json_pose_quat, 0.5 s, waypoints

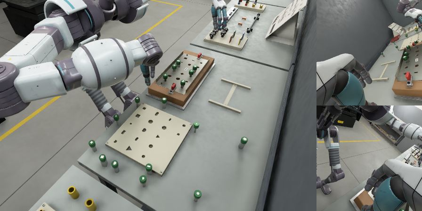R 448 -104 978, -1 2 -100, -50 87 3, 35, tips 21 30 153, 33 86 155, 9 86 154. L 523 483 1029, 29 -29 -91, -64 65 -41, 50, tips 21 -23 154, 30 -93 154, 6 -93 154. Base. Camera 925 -699 1567, -41 57 -71, 82 58 0
{"right": {"position": [0.448, -0.104, 0.978], "rotation": [0.000, 0.257, -0.966, -0.013], "gripper": 0.035, "thumb": [0.021, 0.030, 0.153], "index": [0.033, 0.086, 0.155], "middle": [0.009, 0.086, 0.154]}, "left": {"position": [0.523, 0.483, 1.029], "rotation": [0.082, -0.371, 0.905, -0.193], "gripper": 0.050, "thumb": [0.021, -0.023, 0.154], "index": [0.030, -0.093, 0.154], "middle": [0.006, -0.093, 0.154]}, "base": [0.000, 0.000, 0.000]}

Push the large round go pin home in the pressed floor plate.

{"right": {"position": [0.441, -0.181, 0.934], "rotation": [-0.001, 0.337, -0.942, 0.000], "gripper": 0.036, "middle": [0.008, 0.086, 0.154]}, "left": {"position": [0.523, 0.484, 1.029], "gripper": 0.049}}
